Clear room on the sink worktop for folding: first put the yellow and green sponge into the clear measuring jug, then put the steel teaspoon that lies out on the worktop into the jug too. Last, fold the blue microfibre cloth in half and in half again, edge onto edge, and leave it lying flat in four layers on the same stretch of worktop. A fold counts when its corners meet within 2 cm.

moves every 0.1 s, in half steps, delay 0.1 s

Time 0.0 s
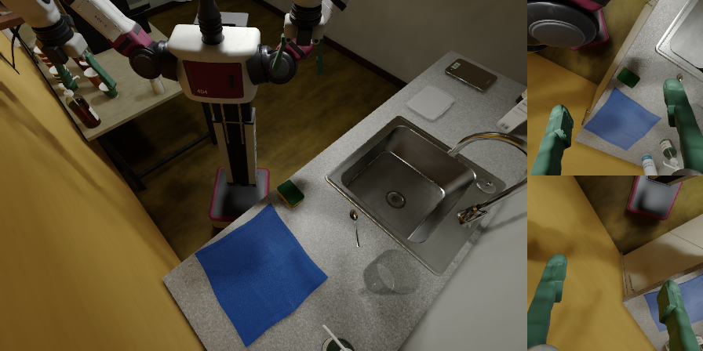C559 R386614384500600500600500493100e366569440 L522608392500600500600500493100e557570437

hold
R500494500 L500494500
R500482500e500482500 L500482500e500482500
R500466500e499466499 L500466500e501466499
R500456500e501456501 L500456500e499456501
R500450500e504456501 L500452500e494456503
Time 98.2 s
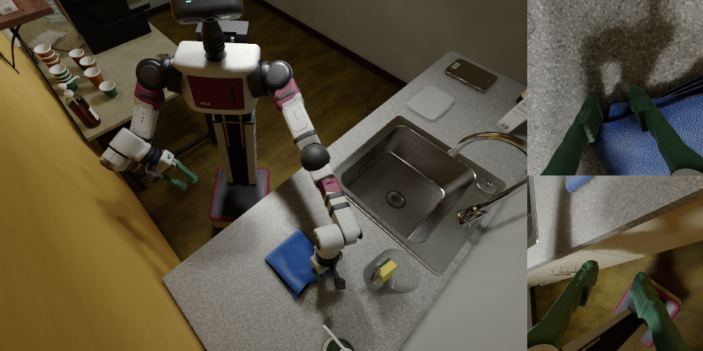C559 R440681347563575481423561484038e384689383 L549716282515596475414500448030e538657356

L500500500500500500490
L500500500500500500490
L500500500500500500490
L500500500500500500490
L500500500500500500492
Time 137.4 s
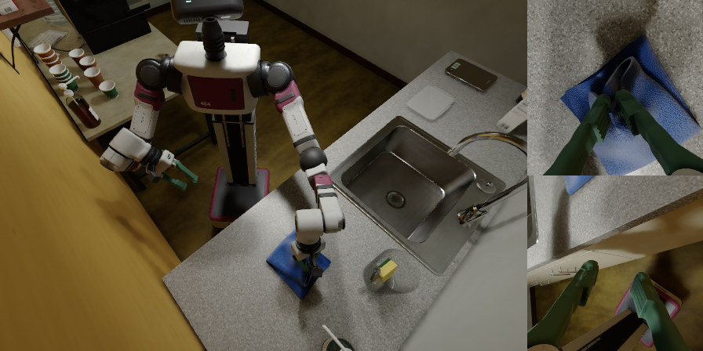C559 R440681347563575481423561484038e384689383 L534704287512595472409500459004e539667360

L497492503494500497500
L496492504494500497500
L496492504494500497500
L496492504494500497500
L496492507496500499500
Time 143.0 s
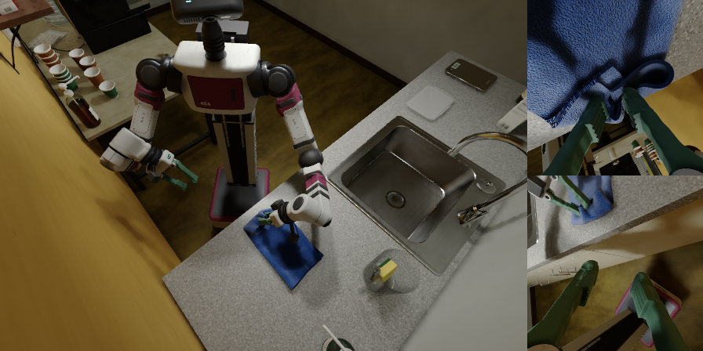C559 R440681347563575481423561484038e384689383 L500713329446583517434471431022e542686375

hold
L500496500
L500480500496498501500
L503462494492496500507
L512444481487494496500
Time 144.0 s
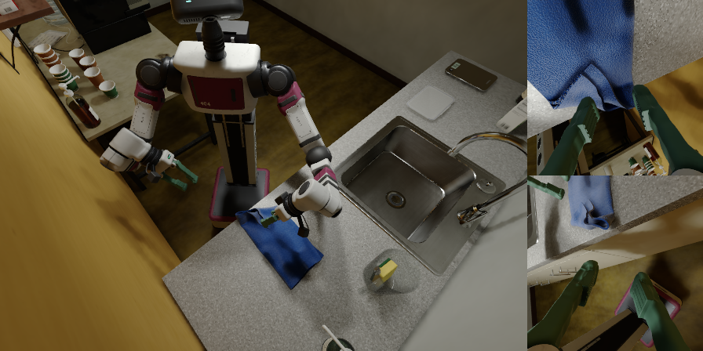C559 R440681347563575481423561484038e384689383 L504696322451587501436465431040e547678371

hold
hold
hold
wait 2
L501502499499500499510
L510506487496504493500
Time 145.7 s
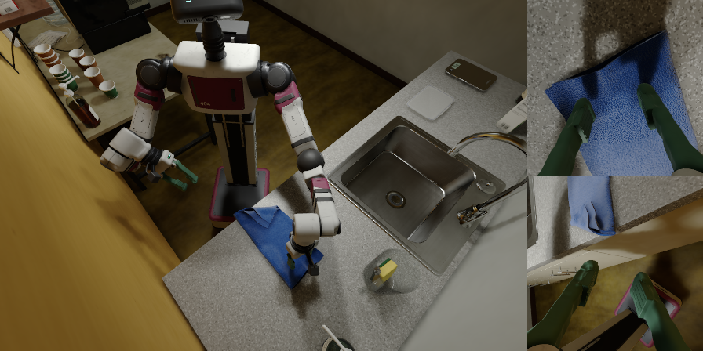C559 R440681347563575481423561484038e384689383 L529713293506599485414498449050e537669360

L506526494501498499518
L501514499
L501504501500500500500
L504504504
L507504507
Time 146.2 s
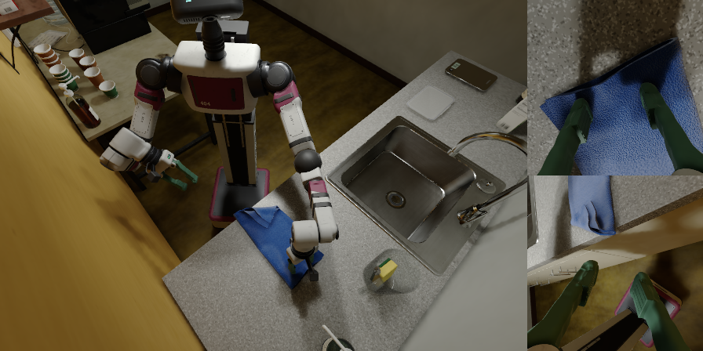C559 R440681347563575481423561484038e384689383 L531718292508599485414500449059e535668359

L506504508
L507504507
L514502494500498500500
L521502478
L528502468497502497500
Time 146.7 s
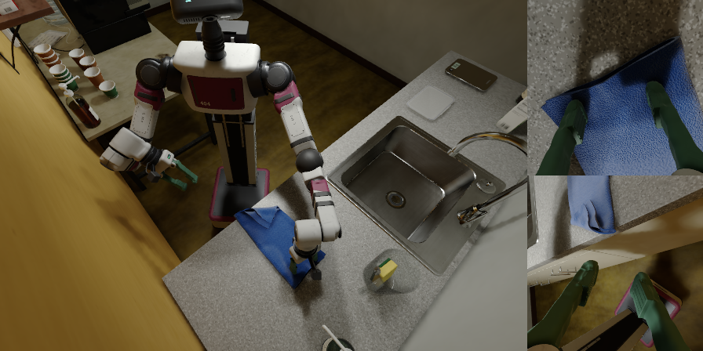C559 R440681347563575481423561484038e384689383 L533718291508599485414500449068e536668360

L529502464491506495500
L530502463486512492500
L528498466481516490500
L518488478486512495500
L503478494493504499490
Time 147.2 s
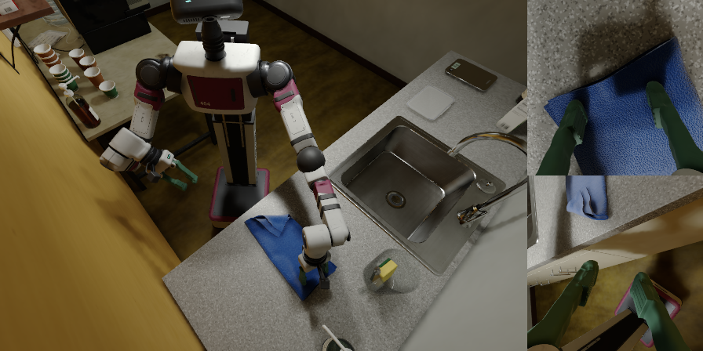C559 R440681347563575481423561484038e384689383 L541716282512596473409500458068e537662357

L492460511499492507500
L482448524505482518478
L461452540509478531500
L440462551515474539472
L432478559522472543500
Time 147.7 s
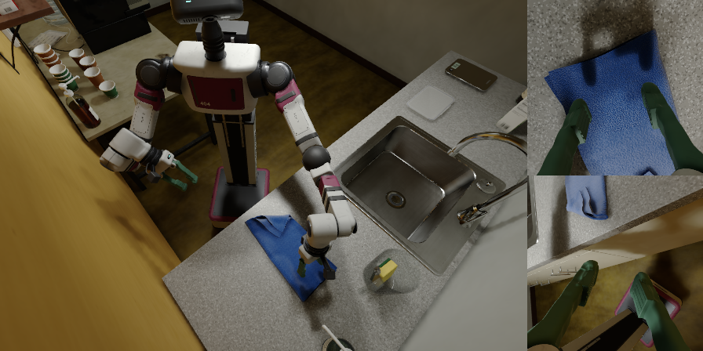C559 R440681347563575481423561484038e384689383 L534706289499597478417487446054e541663359

L431490566528474543483
L431496569532476542500
L435500571535476539500
L439502566535480536500
L443504562533484532497
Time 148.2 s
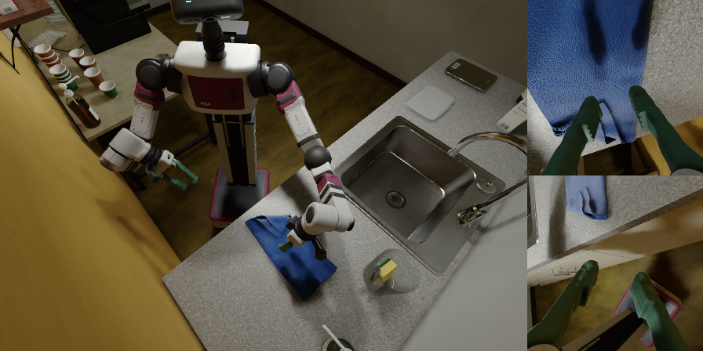C559 R440681347563575481423561484038e384689383 L516704307466594499441478423033e543669363

L456506549527488524500
L471504533520492517500
L485500519
L496500507504500504500
L499500501
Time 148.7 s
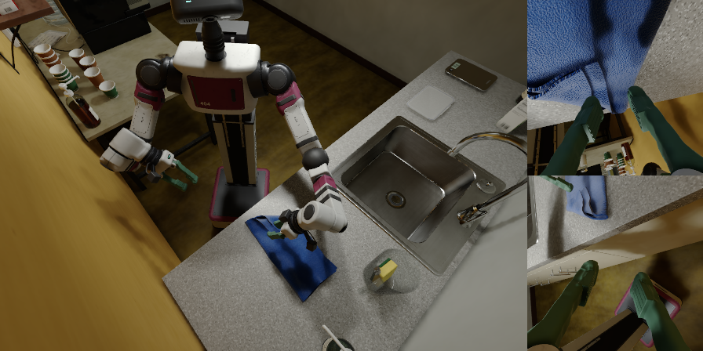C559 R440681347563575481423561484038e384689383 L508705316451586512450483415030e543674366

hold
L500502500501498499494
L499508501506492497500
L497514503511486494500
L497520503515478490500
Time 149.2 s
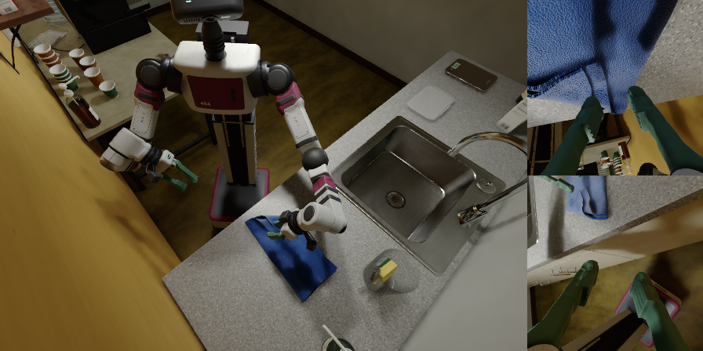C559 R440681347563575481423561484038e384689383 L508706316451586513454487412030e542675366

L499522501517474488500
L497526503518474487500
L496528504518478487500
L496532507513488490500
L497532511505496491500
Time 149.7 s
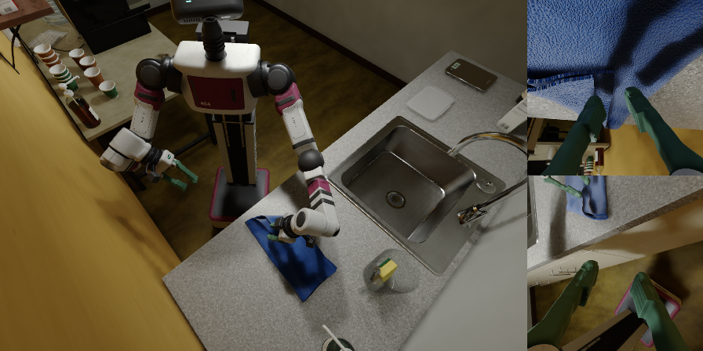C559 R440681347563575481423561484038e384689383 L507713317458589518474507404024e539676365

L500520508
hold
hold
L500502500500500500490
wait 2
L500500503
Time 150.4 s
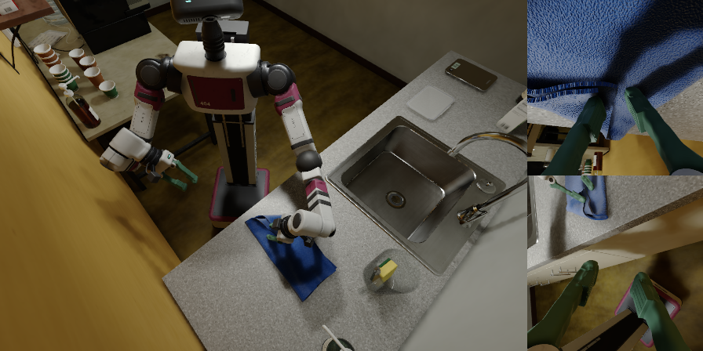C559 R440681347563575481423561484038e384689383 L507716318460590519475509404024e538678366

hold
L500502500
hold
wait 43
L500502500500500500493
L500502503
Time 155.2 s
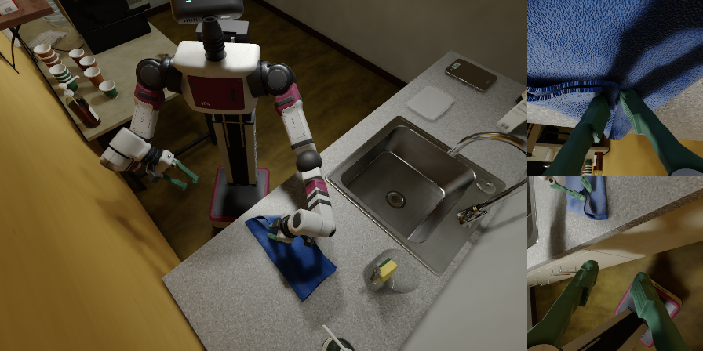C559 R440681347563575481423561484038e384689383 L507716319460590519475509404014e538678366

L502500507500500500493
L503500508500500500494
L503500508
L502500507
L501502504
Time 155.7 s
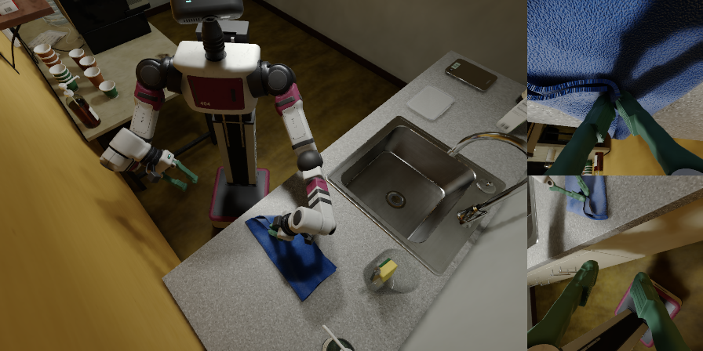C559 R440681347563575481423561484038e384689383 L507716321461590518475509404003e539679368

hold
hold
hold
L501490501496500504500
L500478503492500509500
L501474504490500510500
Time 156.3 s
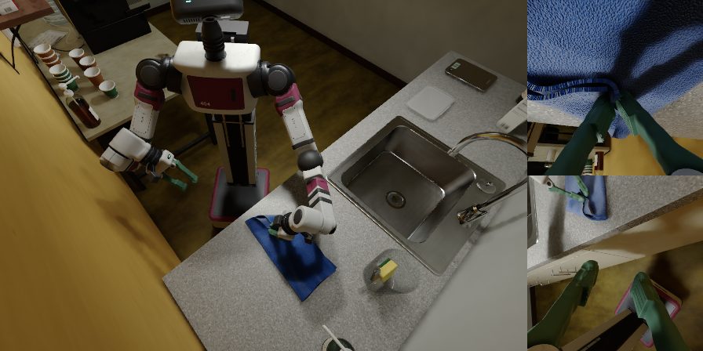C559 R440681347563575481423561484038e384689383 L507716321459590517475507404003e540680368

L501476504492500509500
L500486503
L499494501500500503500
hold
hold
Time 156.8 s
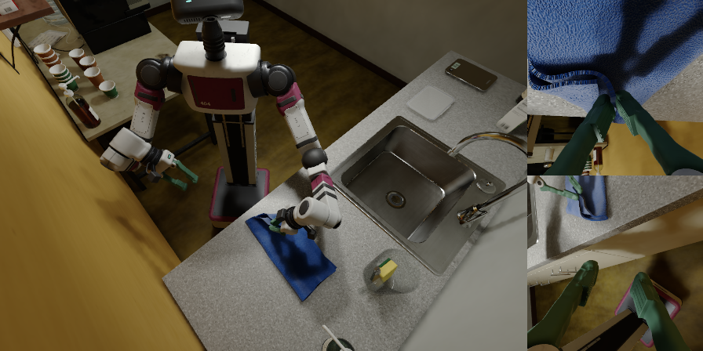C559 R440681347563575481423561484038e384689383 L508711322454588512474500403003e544680371

hold
L500500500
hold
hold
L500500500
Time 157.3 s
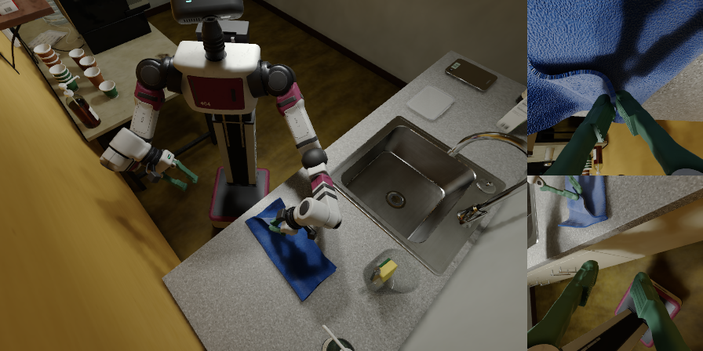C559 R440681347563575481423561484038e384689383 L508711322454588513474500403003e544680371

hold
L501496504499500501500
L503484514500498506500
L503474528500498511500
L507472551500498514500
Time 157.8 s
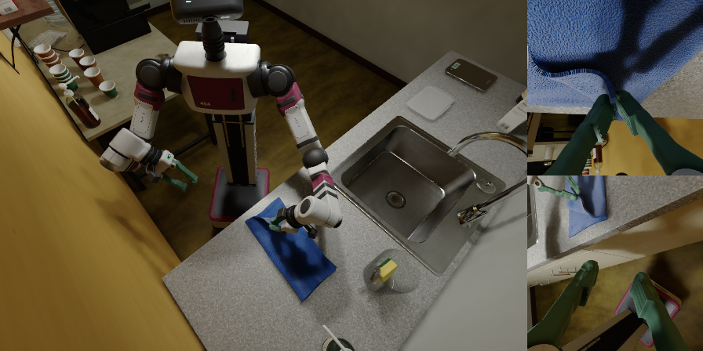C559 R440681347563575481423561484038e384689383 L508709323452587512475500403003e545680372

L508480566505498515500
L508500572509500511500
L507518568511502505500
L505530561511502503500
L505534549511502500500
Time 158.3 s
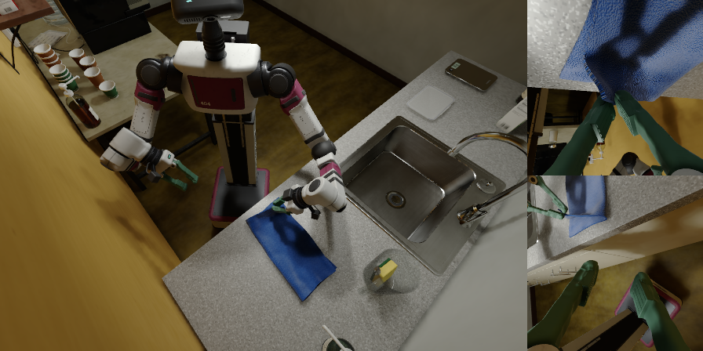C559 R440681347563575481423561484038e384689383 L510707340444581515476501403003e554685384

L505530535508500500500
L502522524506500500521
L502512513
hold
hold
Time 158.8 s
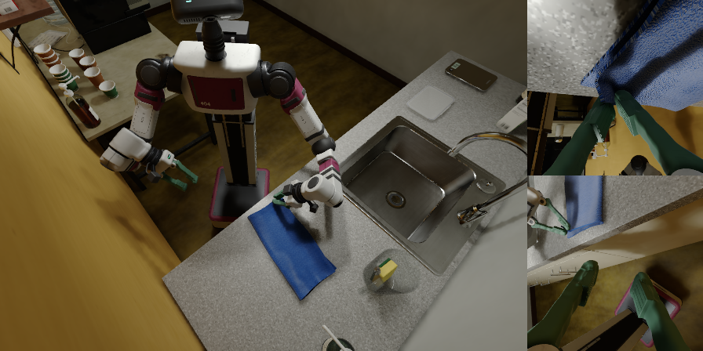C559 R440681347563575481423561484038e384689383 L511714349444580520476508403003e556689392

hold
hold
hold
hold
L500496500499500499500
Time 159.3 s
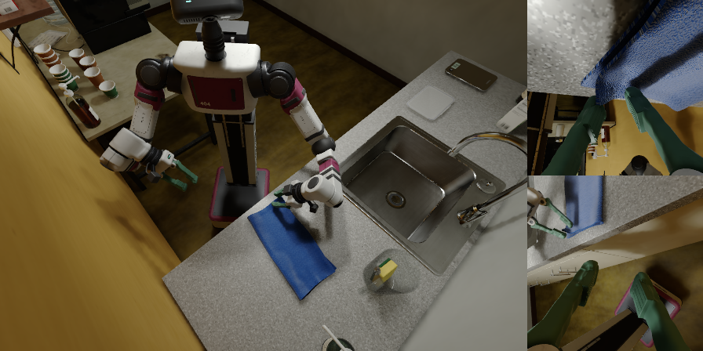C559 R440681347563575481423561484038e384689383 L511714349444580521476508403024e556689392

L503486500496500493500
L503476500493496487500
L496468496490488482503
L488466489490480482506
L488468480491472480500
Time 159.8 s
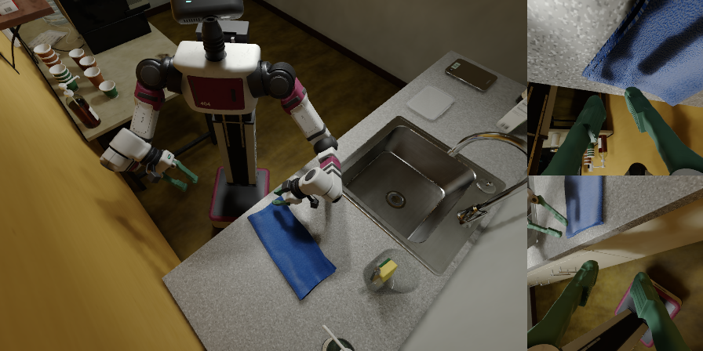C559 R440681347563575481423561484038e384689383 L511709348451586514481504402024e558687391

L491476472493464482509
L491486469496458487500
L487494471500456492509
L482500472501456496500
L480502472501456499500
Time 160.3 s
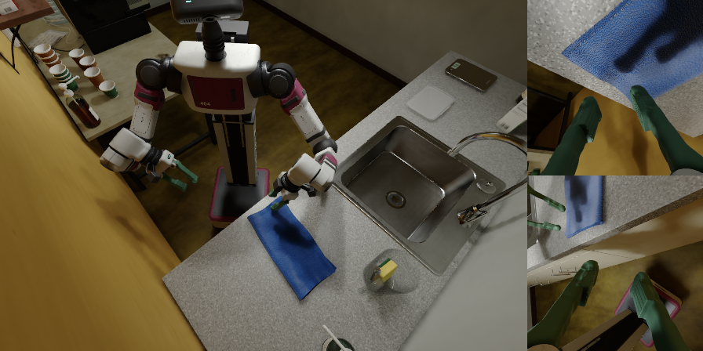C559 R440681347563575481423561484038e384689383 L508704341463593494516500401035e555686386

L480504475501458499500
L483504478500462500503
L487502482501470501500
L491500489501480501500
L496500496
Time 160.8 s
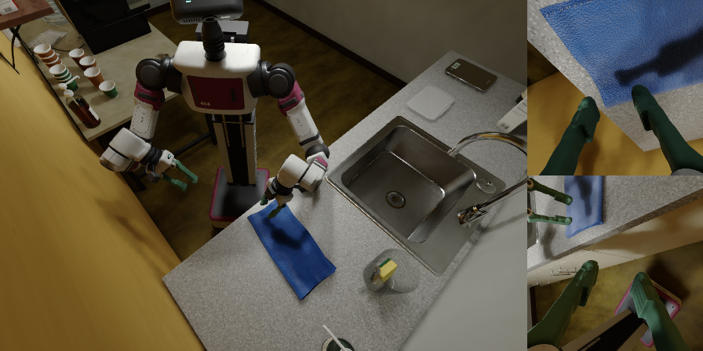C559 R440681347563575481423561484038e384689383 L503705334469593483551501414038e549689383

hold
hold
L500516500500500497500
L501534501501500496500
L501544504503500494500
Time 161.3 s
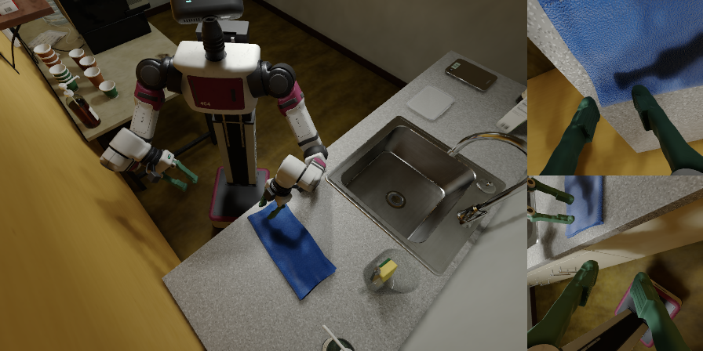C559 R440681347563575481423561484038e384689383 L502706334470594481555501416038e547690383

L500546506503500494500
L500544506503502494500
L500536506503502494500
L499520504
L500508503
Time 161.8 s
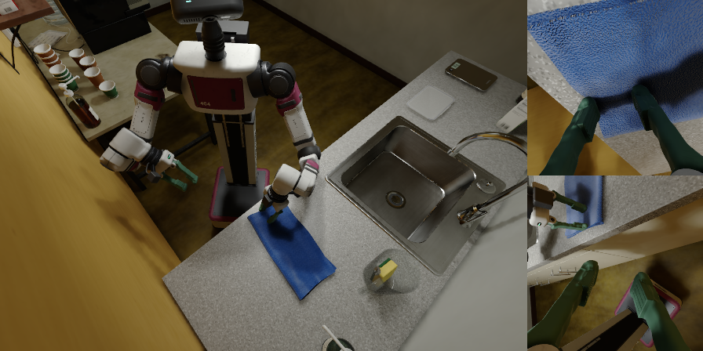C559 R440681347563575481423561484038e384689383 L502718335475595484554500416038e543696388

L501508501501500499490
L501508501501500499490
L501508501500498500490
L501508501501498501500
hold
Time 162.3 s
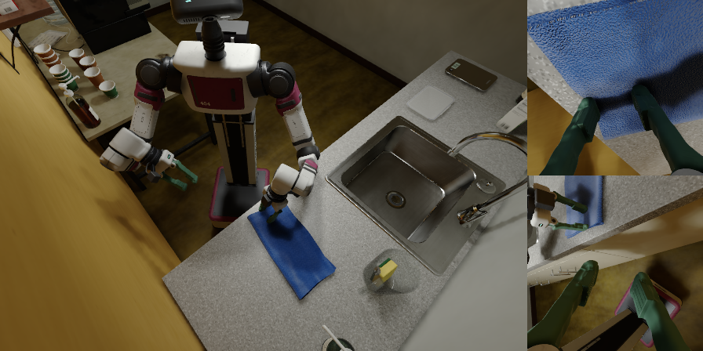C559 R440681347563575481423561484038e384689383 L502718335476596483554499416038e543696388

L501508499501500499490
L501508499501500499490
L501508499500500500490
L501508499500500500490
hold
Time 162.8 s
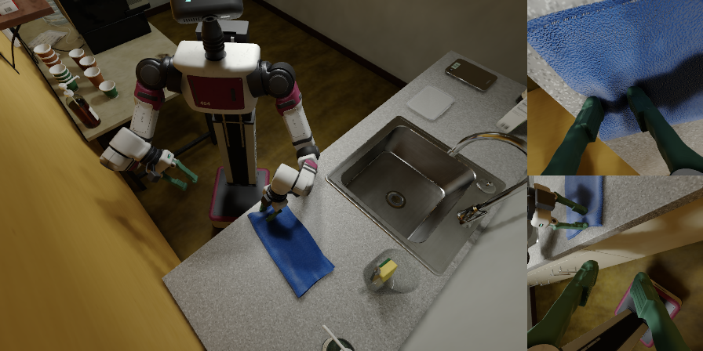C559 R440681347563575481423561484038e384689383 L502718335476596484554499416028e542696388

L501508499501498501490
L501506499501498501491
L501506499500500500492
L501506499500500500494
hold
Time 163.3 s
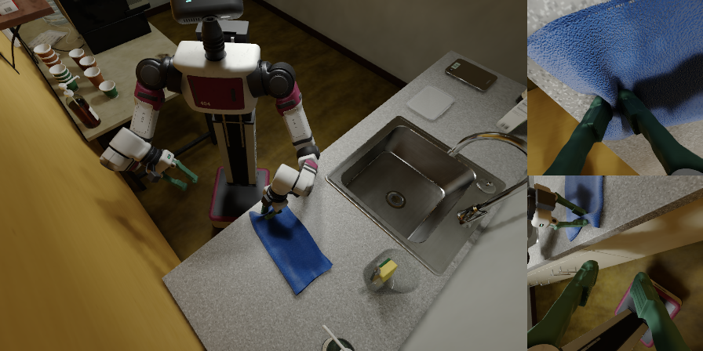C559 R440681347563575481423561484038e384689383 L502718335475596484554500416008e542696388

hold
hold
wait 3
L507484493493504496500
L514462483483506492500
L521438467476506488500
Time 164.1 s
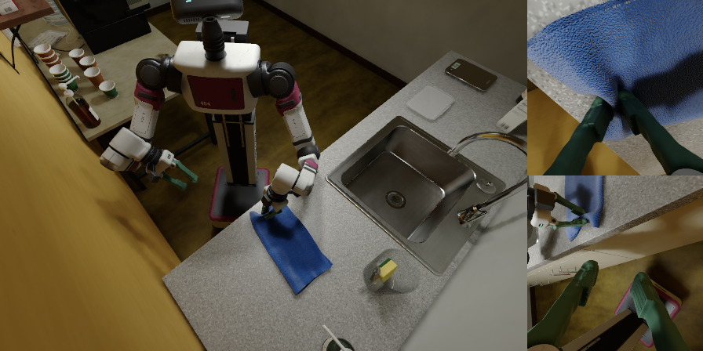C559 R440681347563575481423561484038e384689383 L503717335476595482553497415007e543696387

L529418456470504485500
L539416443470500482500
L545426433473496479500
L551448424480492478500
L554472421485488478500
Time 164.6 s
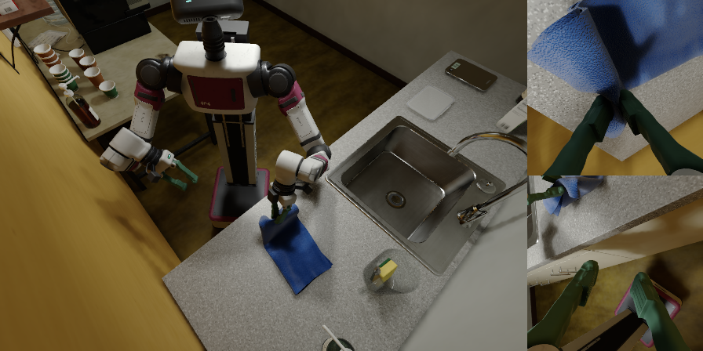C559 R440681347563575481423561484038e384689383 L512697321490590458549468419007e550684378

L544492434491490483500
L530504454494494489500
L515504478
hold
hold
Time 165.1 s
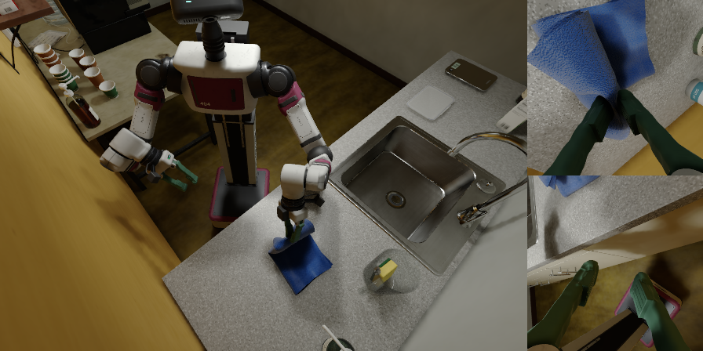C559 R440681347563575481423561484038e384689383 L522694306505587452549456425007e548679373

hold
hold
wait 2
L500500500
hold
L503504497499500499500
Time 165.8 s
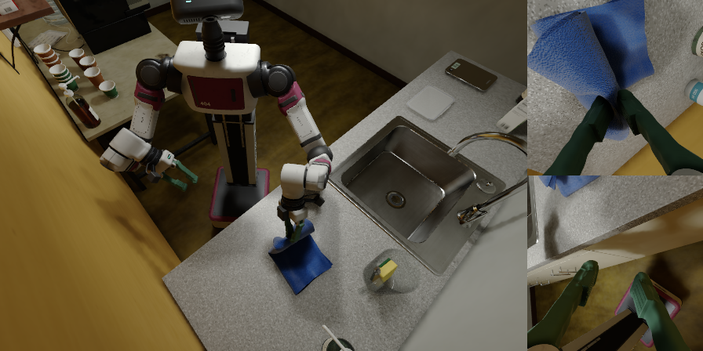C559 R440681347563575481423561484038e384689383 L522694306505587451549455425007e548679373

L508516486499498496500
L515530476500498494500
L522544466498498493500
L525554463497498494500
L522556468497498494500
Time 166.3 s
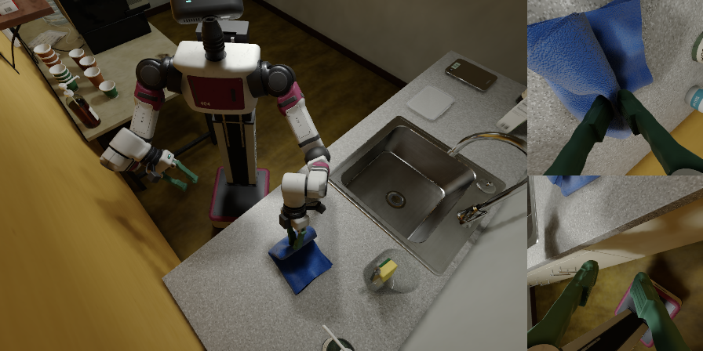C559 R440681347563575481423561484038e384689383 L525700301509587451548453426007e546682373

L517552477
L511544483
L508534489499500499500
L503518494
L501506499499500499500
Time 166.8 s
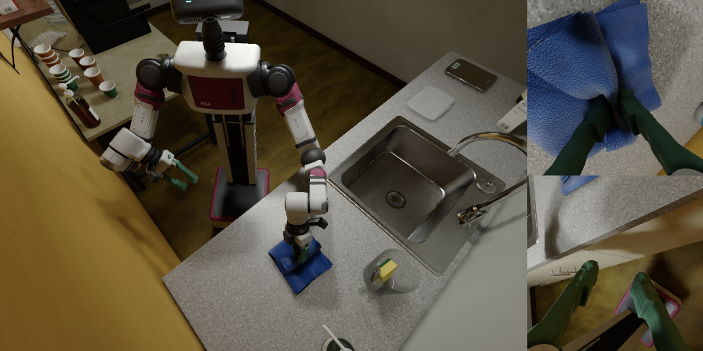C559 R440681347563575481423561484038e384689383 L529713294512586451548451427007e544685375

hold
hold
hold
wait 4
L500498497500506497500
L500496494501512493500
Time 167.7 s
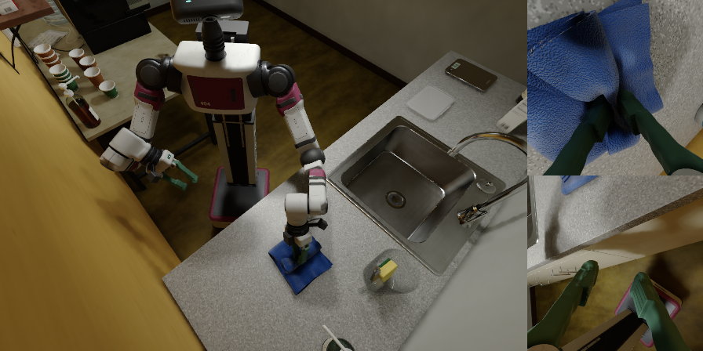C559 R440681347563575481423561484038e384689383 L529714294512586450547451427007e543685375

L501496493501514490500
L500496492501516490500
L500496492501514493500
L500496494501512493500
L500498497500508494500
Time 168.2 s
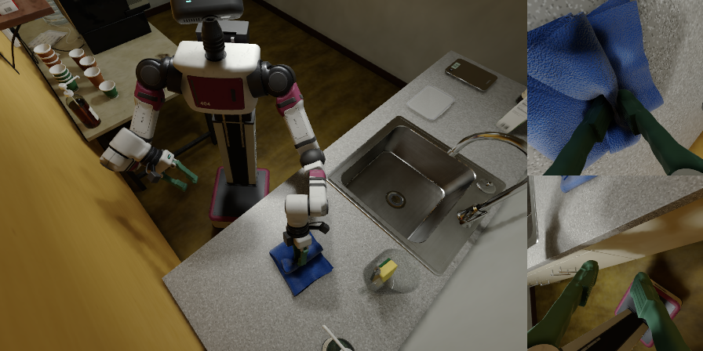C559 R440681347563575481423561484038e384689383 L529713292512586450534449421007e543684374

hold
L500500500
hold
L499498501
L496486510501496504500
L491474521502490510500
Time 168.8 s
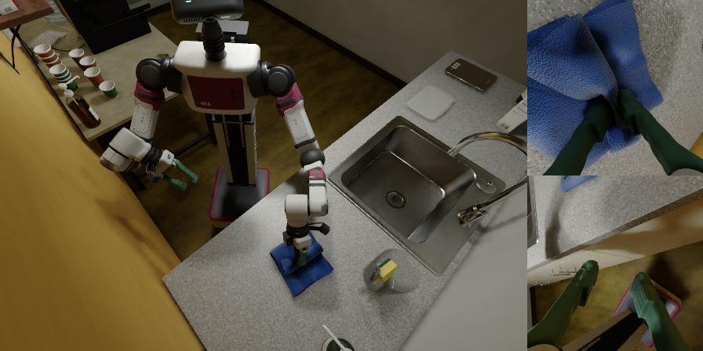C559 R440681347563575481423561484038e384689383 L529712292512586450531449420007e543684374

L484460531500488511500
L478452540502490513500
L475446543502492510500
L474446542502496507500
L478456534500500506500
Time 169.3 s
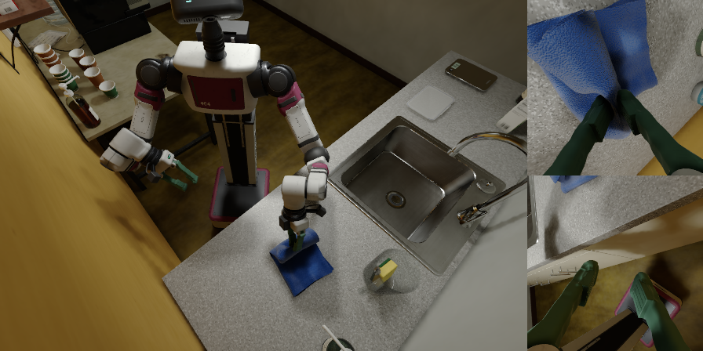C559 R440681347563575481423561484038e384689383 L524700302508587451542452423006e546682374

L485468527
L492484517
L497496506501500501500
hold
hold
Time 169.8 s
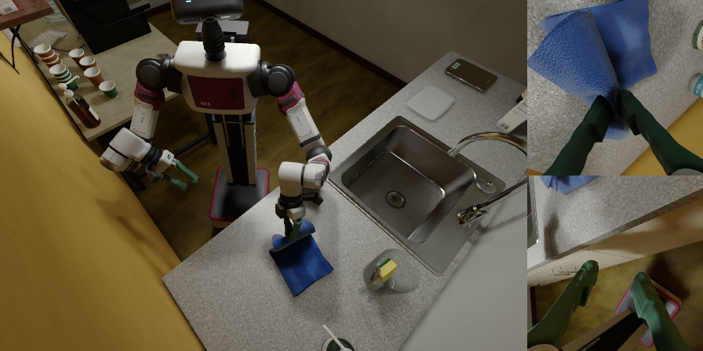C559 R440681347563575481423561484038e384689383 L521694307506587451543453423006e548680374

hold
hold
hold
hold
hold
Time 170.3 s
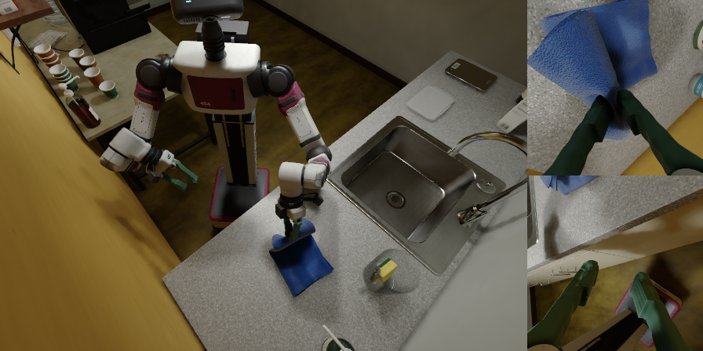C559 R440681347563575481423561484038e384689383 L521694307506587451543453423006e548680373

hold
hold
L505512486
L511526469499500499500
L518542459499498496500
L522554454499498496500
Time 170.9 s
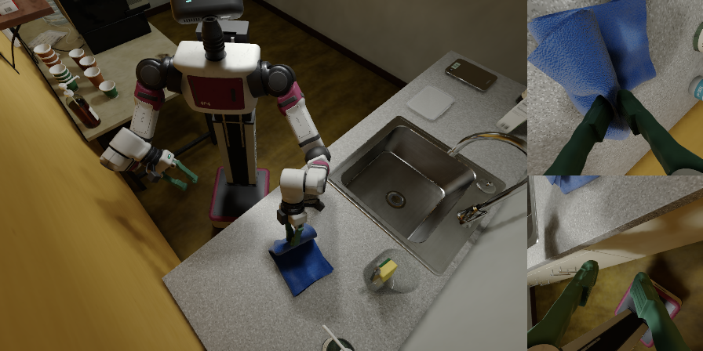C559 R440681347563575481423561484038e384689383 L523698303507587451543453423006e547681373

L522556460499498496500
L518552470499498496500
L515546478
L510538484497500497500
L505522491
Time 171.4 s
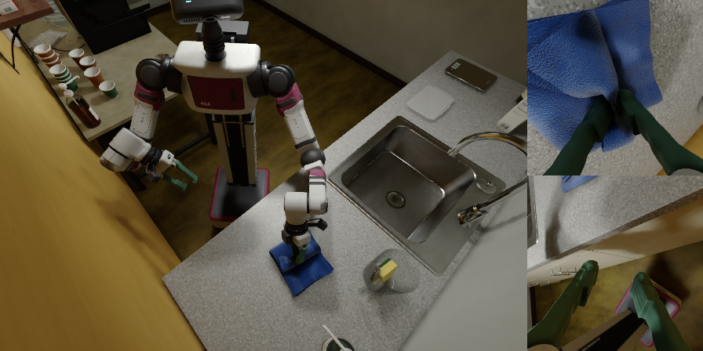C559 R440681347563575481423561484038e384689383 L528712293510586451542451424006e543684374

hold
hold
hold
L501498499506504500500
L503492497511510500500
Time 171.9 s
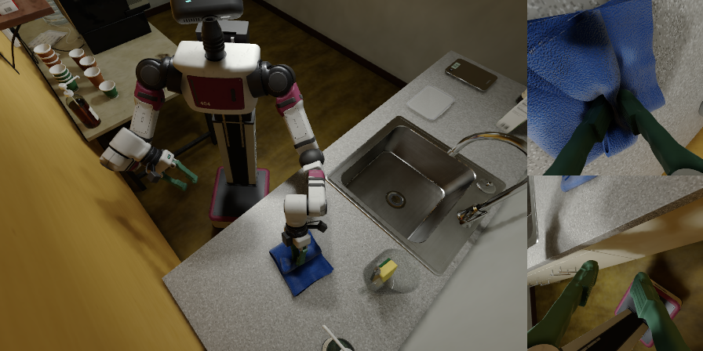C559 R440681347563575481423561484038e384689383 L528714293510587451541451423006e543684374

L503486497513514501500
L501486499510514501520
L500490500
L500496500501502501500
hold
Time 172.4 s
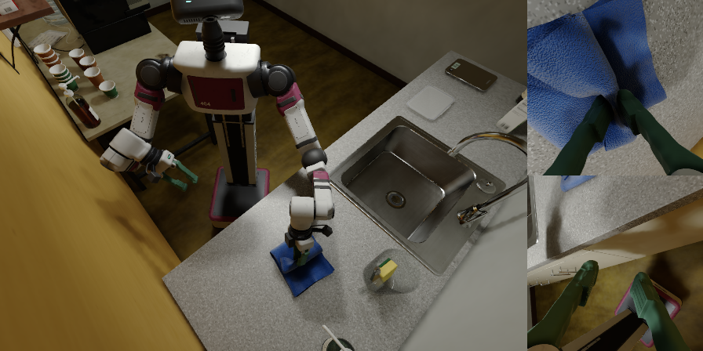C559 R440681347563575481423561484038e384689383 L528711292506590457534458416006e543680371

hold
hold
hold
hold
L499496501
